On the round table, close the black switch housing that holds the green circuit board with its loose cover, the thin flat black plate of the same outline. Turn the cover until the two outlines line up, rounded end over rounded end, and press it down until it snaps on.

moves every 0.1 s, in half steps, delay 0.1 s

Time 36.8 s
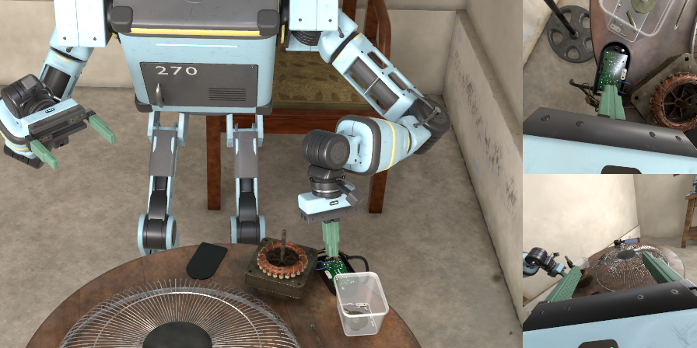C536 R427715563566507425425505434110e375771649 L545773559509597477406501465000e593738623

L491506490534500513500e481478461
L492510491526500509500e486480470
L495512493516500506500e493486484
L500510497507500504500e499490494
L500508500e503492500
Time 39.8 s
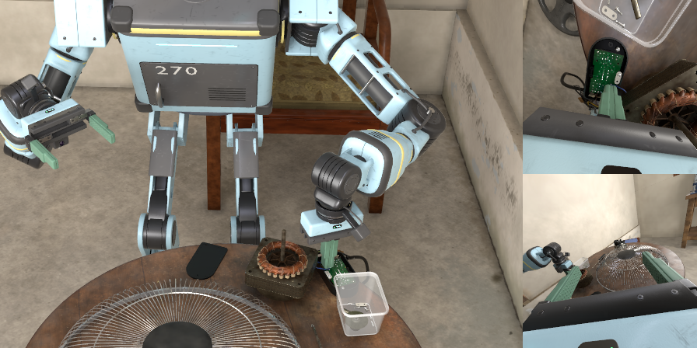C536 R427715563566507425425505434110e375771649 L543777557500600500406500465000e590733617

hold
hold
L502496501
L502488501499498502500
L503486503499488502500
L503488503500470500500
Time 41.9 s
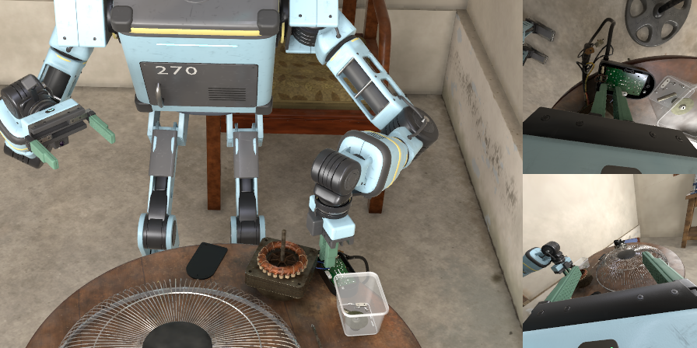C536 R427715563566507425425505434110e375771650 L542776557500600499534499406013e587739618

L501504498502490501500
L501506498503490500500
L501506498
L500506500500500500500
L500504500
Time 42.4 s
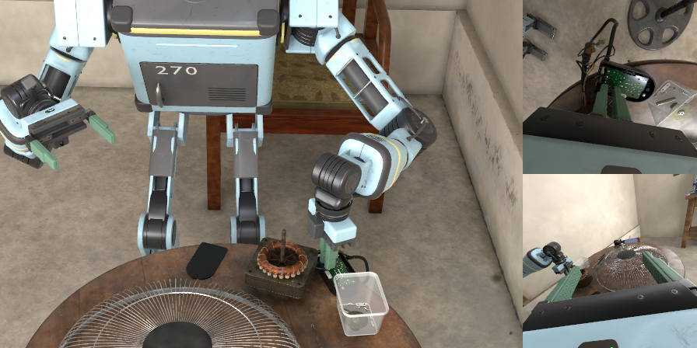C536 R427715563566507425425505434110e375771650 L543777557500600501540501408010e586739617

L500504500
hold
L500504500
L503502500
L504502498
L505502497
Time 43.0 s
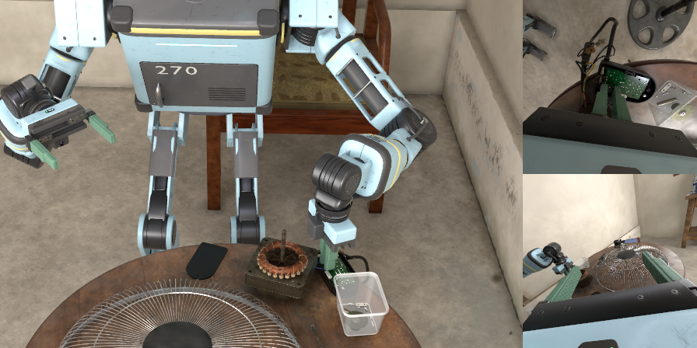C536 R427715563566507425425505434110e375771650 L543777557500600501539501408010e587739618

L507502498
L507502498
L507502498
L507502498
hold
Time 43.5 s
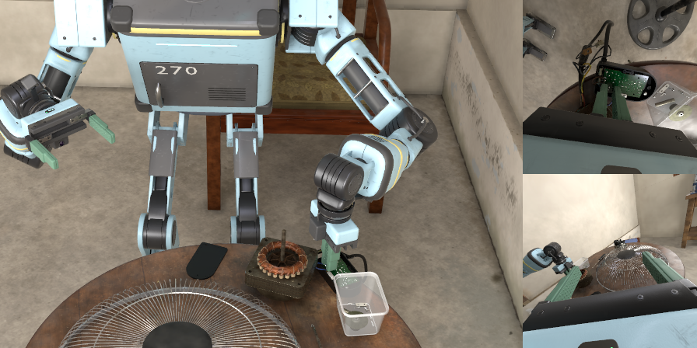C536 R427715563566507425425505434110e375771650 L544777556500600501539501408010e587739618

hold
hold
hold
hold
hold
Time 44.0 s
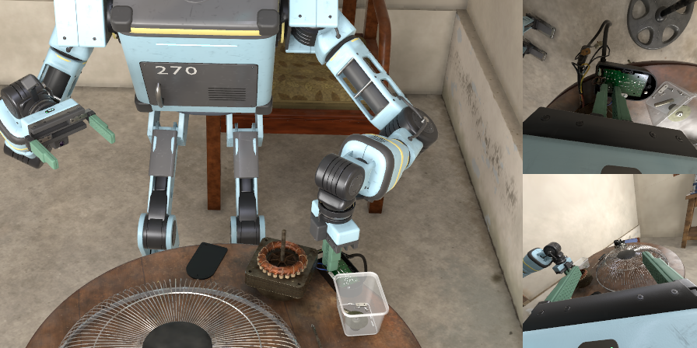C536 R427715563566507425425505434110e375771650 L544777556499600500539501408010e587739618

hold
hold
hold
hold
hold
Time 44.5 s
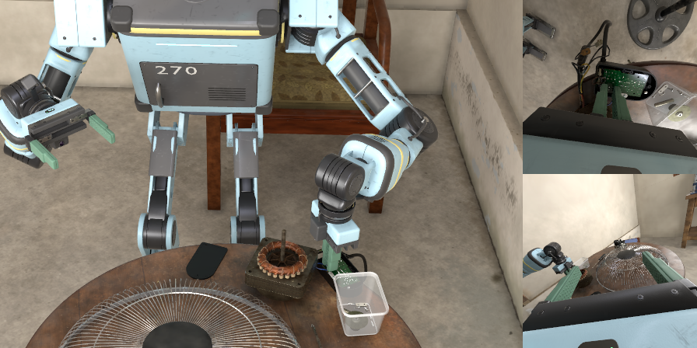C536 R427715563566507425425505434110e375771650 L544777556499600500539501408010e587739618

hold
hold
hold
hold
hold
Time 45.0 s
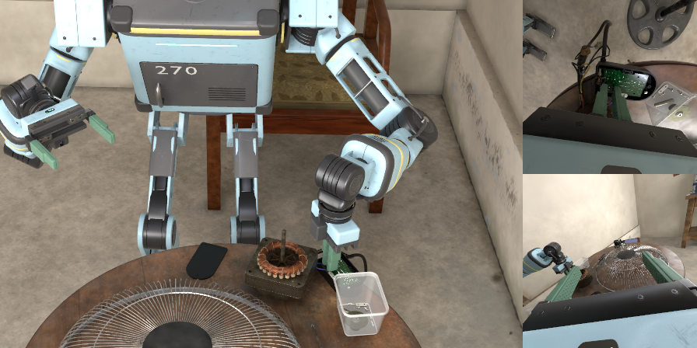C536 R427715563566507425425505434110e375771650 L544777556499600500539501408010e587739618

hold
hold
hold
hold
hold
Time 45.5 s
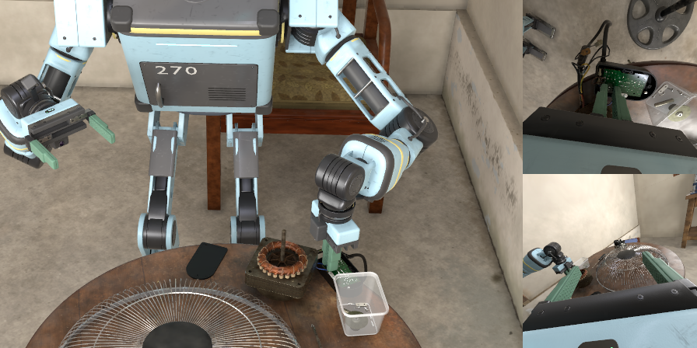C536 R427715563566507425425505434110e375771650 L544777556499600500539501408010e587739618

hold
hold
hold
hold
hold
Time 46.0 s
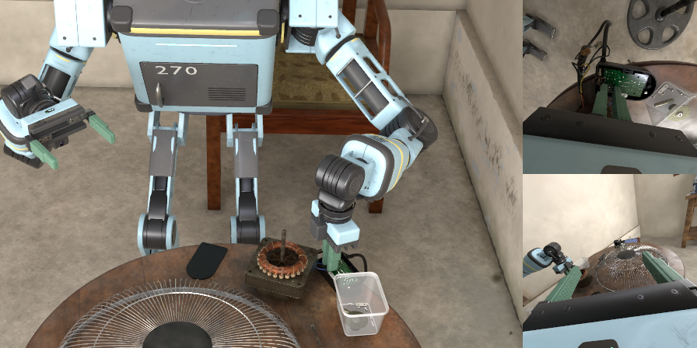C536 R427715563566507425425505434110e375771650 L544777556499600500539501408010e587739618

L503500500498498499500
L502496501498496499500
L500494500498492499500
L498496499501490498500
L498498499501492498500
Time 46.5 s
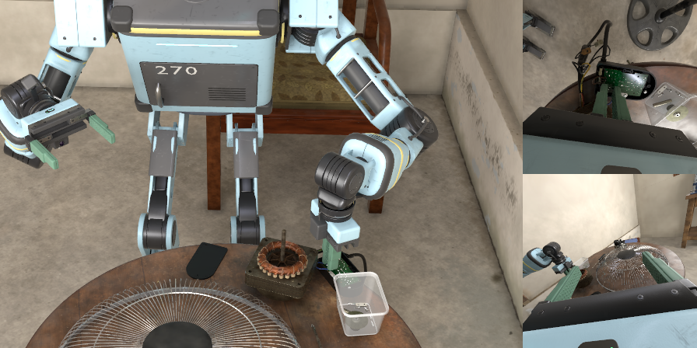C536 R427715563566507425425505434110e375771650 L544777556500600500543500410010e587739618

L498500499
hold
hold
hold
hold
